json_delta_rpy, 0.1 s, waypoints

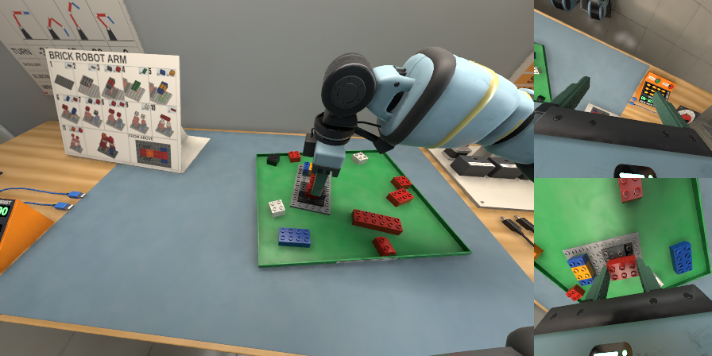R 514 -149 67, 0 0 -100, -94 34 0, 46. L 334 350 319, 0 0 -100, 0 100 0, 110. Base. Head -5 45. Camera 243 -7 364, 70 -6 -71, -9 -100 0

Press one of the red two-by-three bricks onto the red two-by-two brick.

{"right": {"position": {"x": 1.2, "y": 2.0, "z": -6.0}, "rotation": {"roll": 0.0, "pitch": -0.1, "yaw": 0.8}, "grip": 0.33}, "head": {"pan": 0.4, "tilt": -0.3}}
